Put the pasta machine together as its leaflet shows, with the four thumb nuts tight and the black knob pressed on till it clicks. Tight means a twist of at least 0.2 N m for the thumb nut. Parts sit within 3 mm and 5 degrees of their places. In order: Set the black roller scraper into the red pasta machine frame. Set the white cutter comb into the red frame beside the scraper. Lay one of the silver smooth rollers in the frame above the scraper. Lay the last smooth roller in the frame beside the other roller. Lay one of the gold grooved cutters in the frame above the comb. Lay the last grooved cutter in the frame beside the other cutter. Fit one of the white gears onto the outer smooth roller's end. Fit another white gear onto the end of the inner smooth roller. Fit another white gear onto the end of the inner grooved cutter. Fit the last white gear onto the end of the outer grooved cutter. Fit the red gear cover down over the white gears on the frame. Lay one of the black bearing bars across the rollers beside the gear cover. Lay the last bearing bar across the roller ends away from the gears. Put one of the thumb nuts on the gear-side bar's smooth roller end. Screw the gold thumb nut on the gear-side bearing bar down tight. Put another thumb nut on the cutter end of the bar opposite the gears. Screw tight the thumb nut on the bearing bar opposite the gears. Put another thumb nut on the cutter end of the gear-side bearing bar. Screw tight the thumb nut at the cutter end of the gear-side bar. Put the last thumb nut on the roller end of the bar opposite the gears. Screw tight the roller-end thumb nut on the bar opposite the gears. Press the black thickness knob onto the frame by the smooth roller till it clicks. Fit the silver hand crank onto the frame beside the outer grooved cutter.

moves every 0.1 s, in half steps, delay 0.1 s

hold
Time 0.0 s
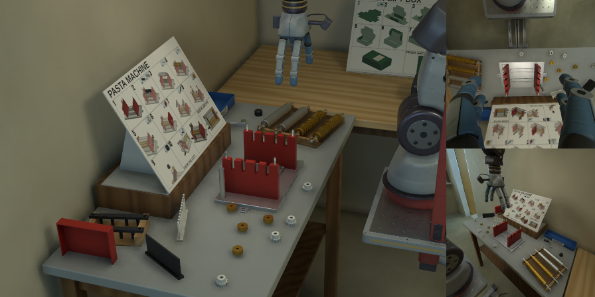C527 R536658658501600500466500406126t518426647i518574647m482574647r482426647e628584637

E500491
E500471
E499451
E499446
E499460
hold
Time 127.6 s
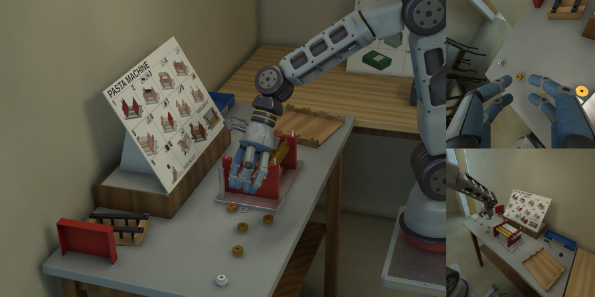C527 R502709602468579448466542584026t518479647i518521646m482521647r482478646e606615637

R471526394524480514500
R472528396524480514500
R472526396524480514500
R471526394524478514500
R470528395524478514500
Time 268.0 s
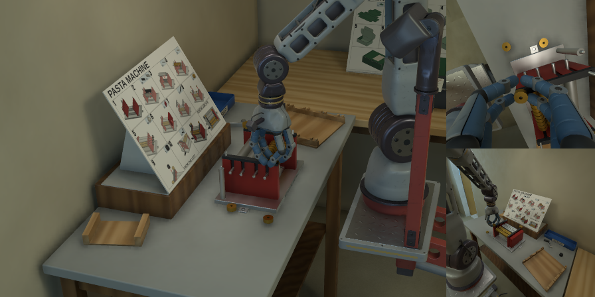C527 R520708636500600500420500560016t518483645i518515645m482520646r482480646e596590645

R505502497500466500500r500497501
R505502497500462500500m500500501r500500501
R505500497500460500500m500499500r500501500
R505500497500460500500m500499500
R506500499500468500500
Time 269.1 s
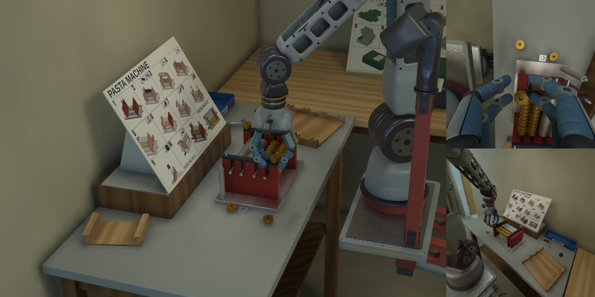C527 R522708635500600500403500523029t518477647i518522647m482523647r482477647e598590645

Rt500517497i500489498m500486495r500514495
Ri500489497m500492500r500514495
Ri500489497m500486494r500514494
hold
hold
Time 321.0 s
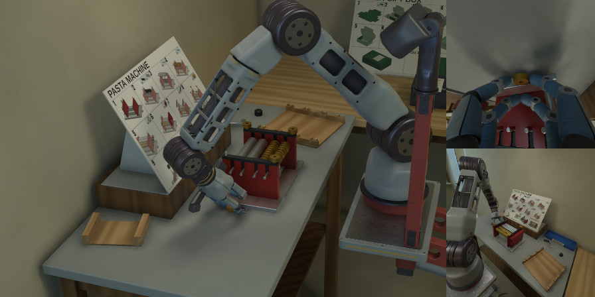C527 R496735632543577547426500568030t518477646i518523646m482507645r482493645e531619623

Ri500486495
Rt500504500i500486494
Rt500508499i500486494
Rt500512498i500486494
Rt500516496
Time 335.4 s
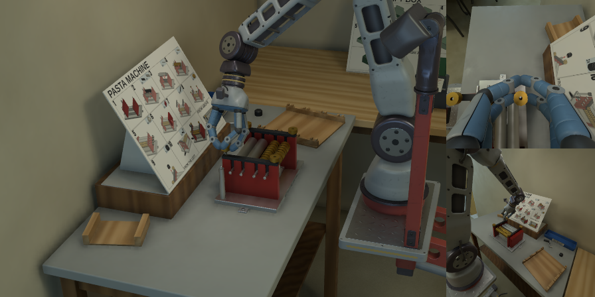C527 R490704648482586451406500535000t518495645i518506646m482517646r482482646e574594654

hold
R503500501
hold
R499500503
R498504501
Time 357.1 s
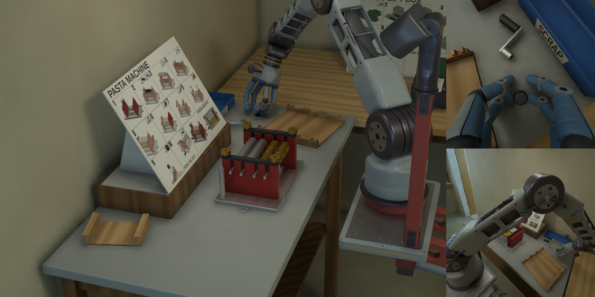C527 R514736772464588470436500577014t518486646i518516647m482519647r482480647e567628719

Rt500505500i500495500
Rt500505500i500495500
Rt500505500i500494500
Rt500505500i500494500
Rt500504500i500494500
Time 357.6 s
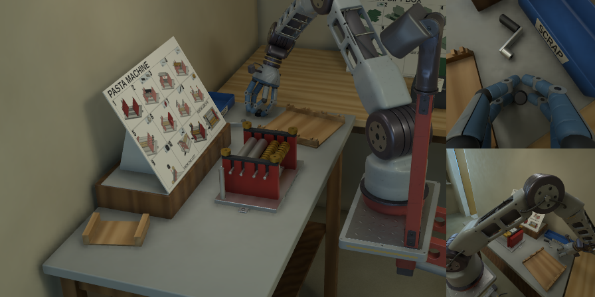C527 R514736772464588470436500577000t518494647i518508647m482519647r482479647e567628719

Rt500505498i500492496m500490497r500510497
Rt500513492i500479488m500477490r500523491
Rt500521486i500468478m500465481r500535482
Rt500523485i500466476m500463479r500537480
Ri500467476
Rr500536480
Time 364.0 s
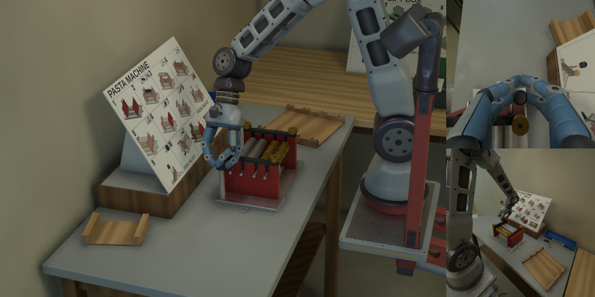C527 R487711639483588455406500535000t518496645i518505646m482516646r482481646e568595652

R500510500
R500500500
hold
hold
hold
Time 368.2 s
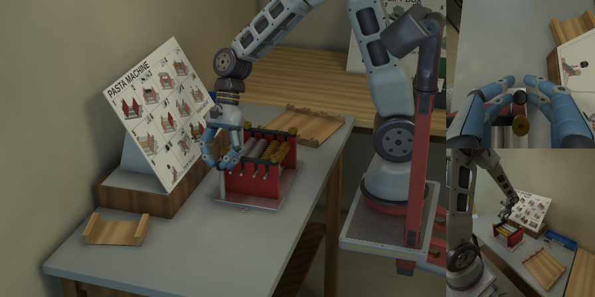C527 R487712639483588456406500535024t518479646i518519646m482522646r482478647e568595652

Ri500504500m500502500r500498500
hold
R500486500r500501500
R500466500
R503448517500506500500
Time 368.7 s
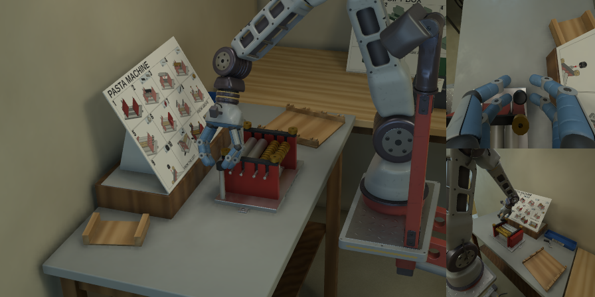C527 R487710639483588456406500535030t518477647i518523646m482524646r482477647e569595652

R503440542500514500500
R509446571499524503500
R510460594498530504500
R513476608498534504500
R512486613499536503500
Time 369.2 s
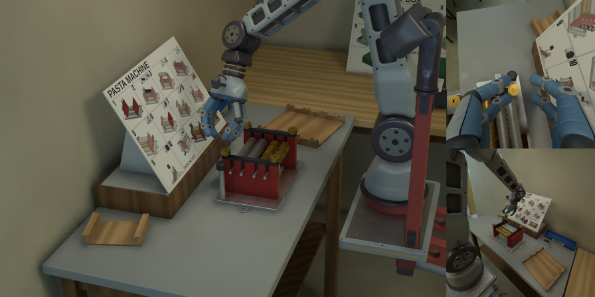C527 R489697658472587459416499554030t518477647i518523646m482523646r482477647e581592653

R514496612499538503500
R512504613499538503500
R514512612499536503500
R513516610498536504500
R513518610499536503500
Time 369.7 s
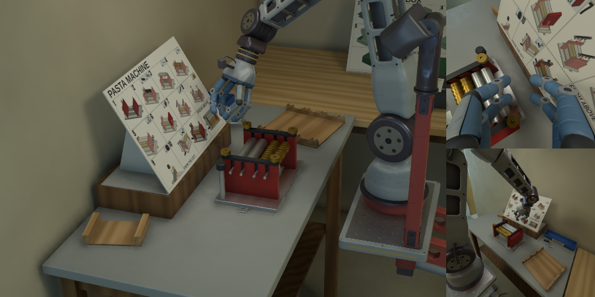C527 R492698685459585468436498577030t518477647i518523646m482523646r482477647e582593658

R511518611499536503500
R513518610499536503500
R513520610499536503500
R512524609499536503500
R512530609499536503500
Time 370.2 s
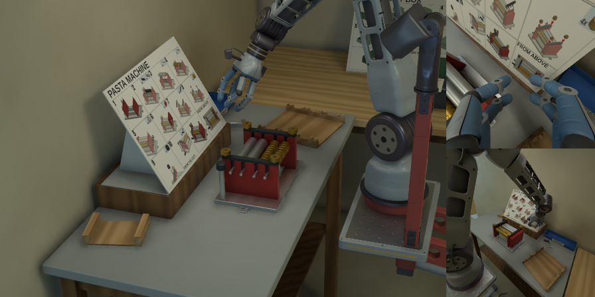C527 R494702714448584481463498593030t518477647i518523646m482523646r482477647e579595668

R512536606499536503500
R511542604500538504500
R509550601500538504500
R509556596499536503500
R504562579499528503500
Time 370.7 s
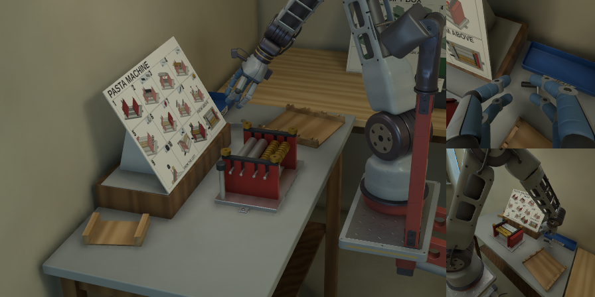C527 R497715745442582499499500600030t518477647i518523646m482523646r482477647e573602685

R496568553499520503500
R489560529501512502500
R488546511
R491526501
hold
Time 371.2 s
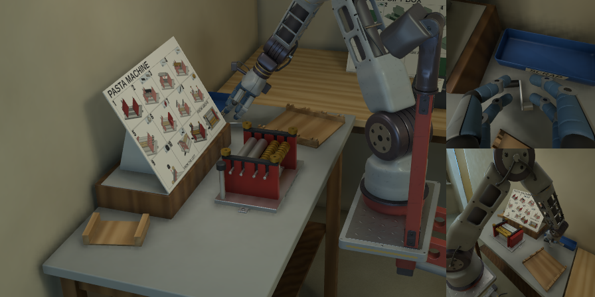C527 R495728752441581505508500600030t518477647i518523646m482523646r482477647e567608695

R500502500
hold
R500500500
R497504499500498500500t500504500i500496500m500497500r500504500
R494514501499494498500t500505500i500495500m500495500r500505500
R494526501499492498500t500505500r500505500
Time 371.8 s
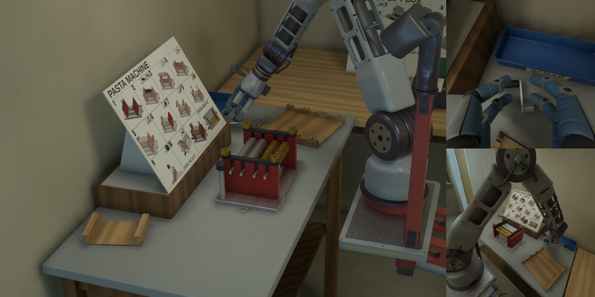C527 R495729752441581505507500600026t518479647i518521646m482522646r482479647e566609696

R494532501500494500500t500501500i500499500m500499500r500502500
R497530502500496500500t500507498i500491497m500491497r500510497
R498524501t500501500i500499500m500499500r500501500
R500514500t500503499i500496499m500496499r500504499
Rt500498501i500503501m500502501r500496501
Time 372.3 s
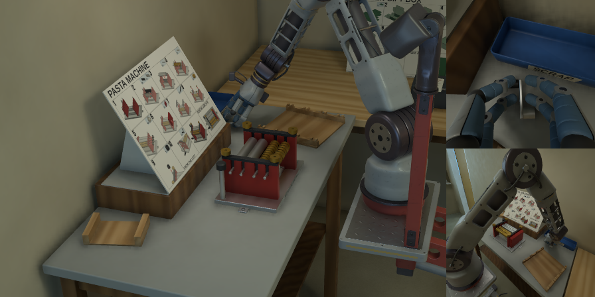C527 R494736753442581502503500600014t518485646i518515645m482516645r482486646e564613700

Ri500502501
Rt500498501m500502501
Rt500500501
Rt500504500i500497500m500497500r500503500
R500498500t500506499i500495500m500496500r500504500
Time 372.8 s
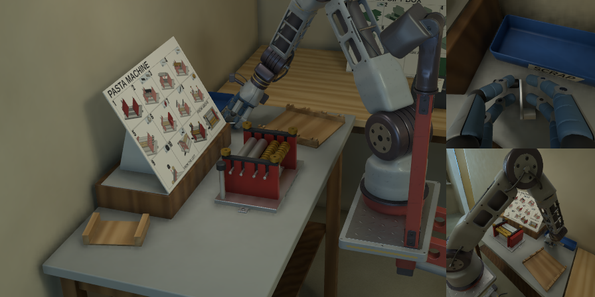C527 R494736753442581502503500600016t518485647i518516646m482517646r482483646e564613700

Rt500506499m500496500r500504500
R500500500t500505500i500495500m500496500r500504500
R500502500t500504500i500495500m500496500r500504500
Rt500504500i500495500m500496500r500504500
Rt500504500i500495500m500496500r500504500
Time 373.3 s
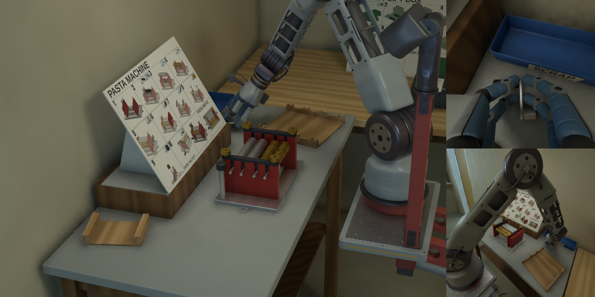C527 R494736753442581502503500600000t518493646i518509647m482511646r482490646e564613700

Ri500495500m500495500r500504500
Rt500502499i500496498m500496498r500504498
Rt500509495i500486492m500486493r500514493
Rt500516490i500476485m500476486r500524486
Rt500520488i500471481m500470482r500530482
hold
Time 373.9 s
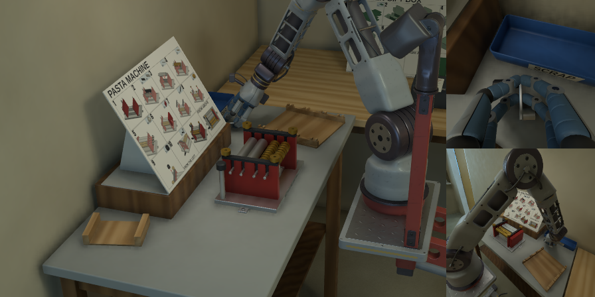C527 R494736753442581502503500600000t518495645i518506645m482508646r482492646e564613700

hold
R500490500
R504480502
R518476508
R535484517
R547492522
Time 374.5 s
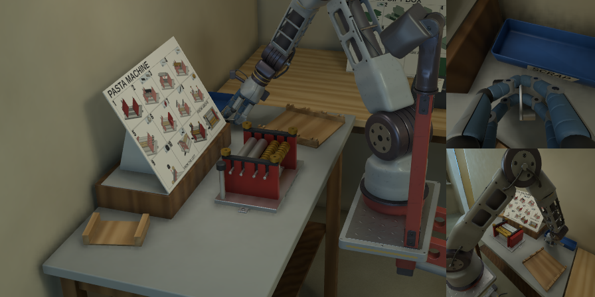C527 R495733753442581502503500600000t518496645i518505645m482508646r482492645e566611699

R551496524
R547500522
R538506518
R524512509
R512514505
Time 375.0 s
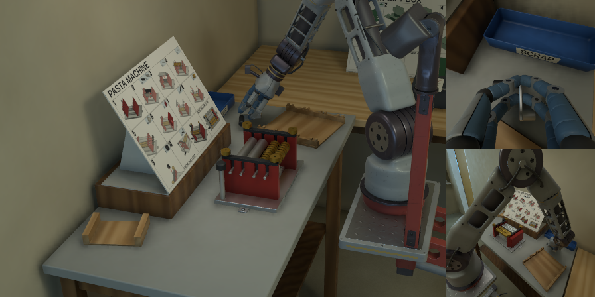C527 R507733759442581502503500600000t518496645i518505645m482508646r482492645e572611702

R503512501
hold
R500500500
hold
R500500500
R500504500
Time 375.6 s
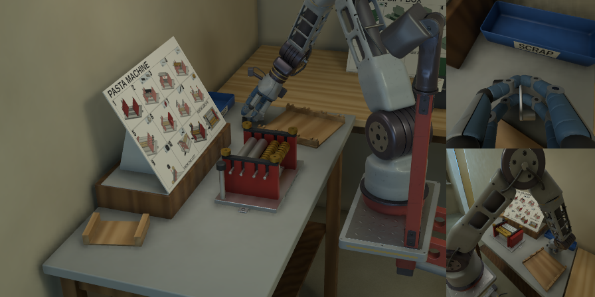C527 R508734759442581502503500600000t518496645i518505645m482508646r482492645e572612703

R500510500
R500512500
R500508500
hold
hold
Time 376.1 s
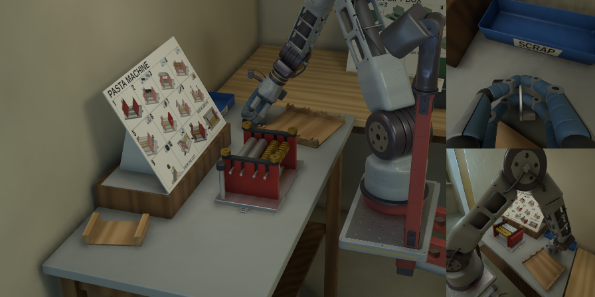C527 R508736759442581502503500600000t518496645i518505645m482508646r482492645e571613704

Rt500517490i500474484m500473484r500527484
Rt500506495i500487492m500486492r500514492
Rt500490500i500507499m500505499r500495499
Rt500483501i500517501m500514501r500486501
Rt500485502m500515502r500484502
hold
Ri500505501m500505501r500494501
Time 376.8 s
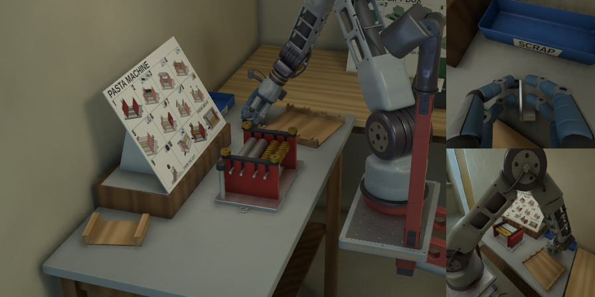C527 R508736759442581502503500600021t518480646i518518646m482519646r482482646e571613704

Rm500502500
R500496500500498500500
R499486498502494499500
R497476499505488497500
R496476498508478493500m500499500r500501500
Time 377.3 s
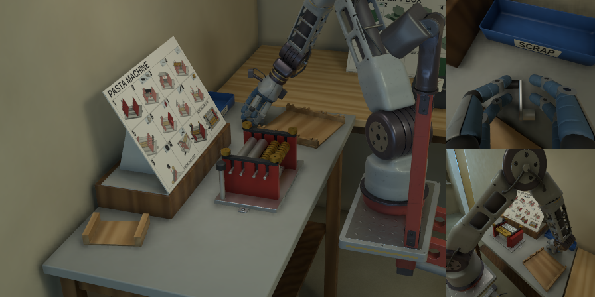C527 R508734759442581501500499600028t518478647i518522647m482523647r482476647e572611702

R496482498508472491500
R495486496509468488500
R495488496509466488500
R494488494510466490500
R495490496512466489500
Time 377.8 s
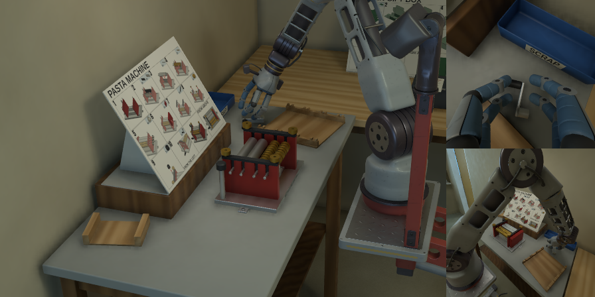C527 R507730758450587493474492596029t518478647i518522647m482523647r482477647e570611701

R494492494512466489500
R494494497511466487500
R494494494509466488500
R495494496509466488500
R494494494510464490500
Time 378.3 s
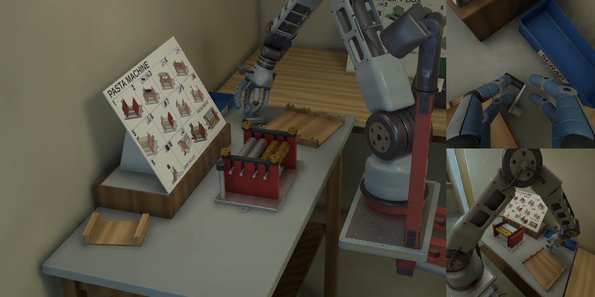C527 R506728757461592489447488584029t518478647i518522647m482523647r482477647e568611700

R494494494512464489500
R494492494512466489500
R494494494511466487500
R494496494511466487500
R494496494511466487500
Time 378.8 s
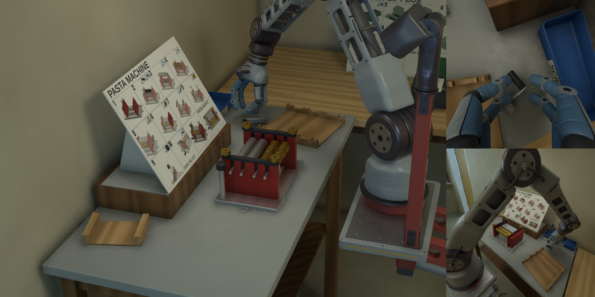C527 R506727755476596488420488559029t518478647i518522647m482523647r482477647e563612698

R495496491510466490500
R494496494510466490500
R494496494512466489500
R494500494511466487500
R495502491511466487500
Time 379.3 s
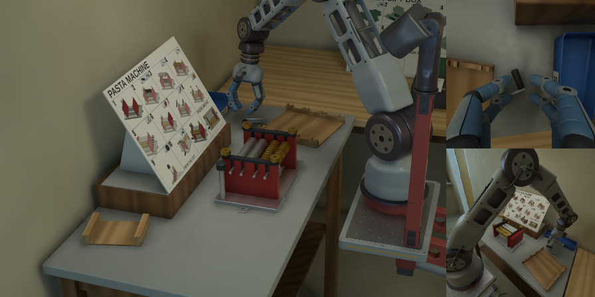C527 R505726754488599492406491534029t518478647i518522647m482523647r482477647e561612696

R496506493509468488500
R496506493508472491500
R495512496508476493500
R498516497506484494500
R499518498502492496500
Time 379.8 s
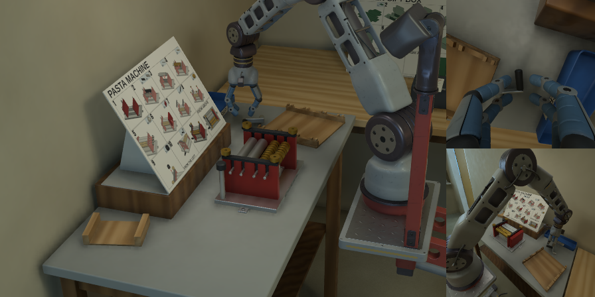C527 R504728752499600499400499505029t518478647i518522647m482523647r482477647e556613694

R500512500502496499500
R500504500
hold
hold
R503510501
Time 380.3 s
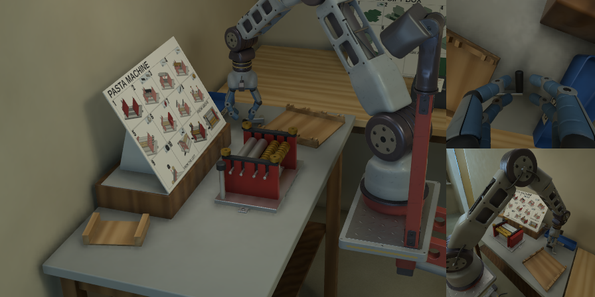C527 R504730752500600500400500503029t518478647i518522647m482523647r482477647e556613694

R504522500
R504532500
R503536501
R501532502
R500522500
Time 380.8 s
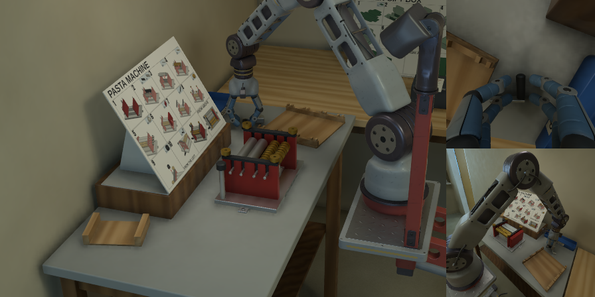C527 R505737752500600500400500503029t518478647i518522647m482523647r482477647e554615696

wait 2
R500500500
hold
Rt500502500i500498500m500498500r500502500
Rt500505500i500495500m500495500r500505500
Rt500505500m500495500r500505500
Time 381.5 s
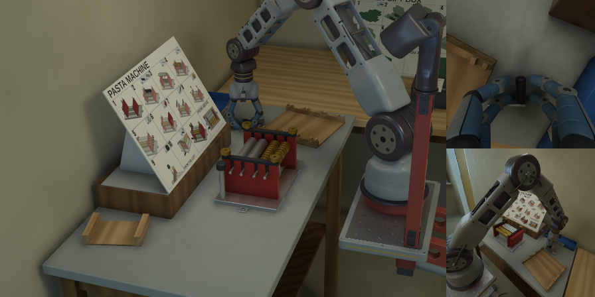C527 R505739752500600500400500503026t518479647i518522647m482522647r482478647e554616697

Rt500505500i500495500m500495500r500505500
Rt500505500i500495500m500495500r500505500
Rt500505500i500495500m500495500r500505500
Rt500501500i500499500m500498500r500505500
Rt500506498i500491497m500492497r500508497
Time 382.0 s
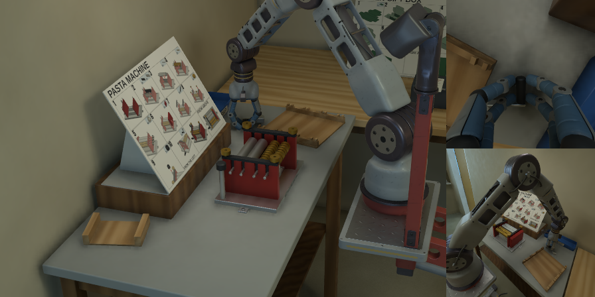C527 R505739752500600500400500503015t518485647i518516647m482516647r482485647e554616697

Rt500516492i500477489m500477489r500522489
Rt500525487i500465480m500465480r500534480
Rt500526485i500463477m500463477r500536477
Rm500464478r500535478
Rt500525486i500464478
R500502500r500535479
hold
R500502500
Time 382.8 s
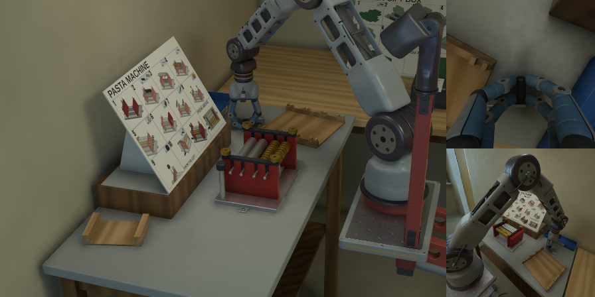C527 R505739752500600500400500503011t518487646i518514646m482514646r482487646e553616697

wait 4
R500482500
R500460496500502500500
R500436479501502502500
R499426462500502504500
R497422439501504506500
R496428421501506509500
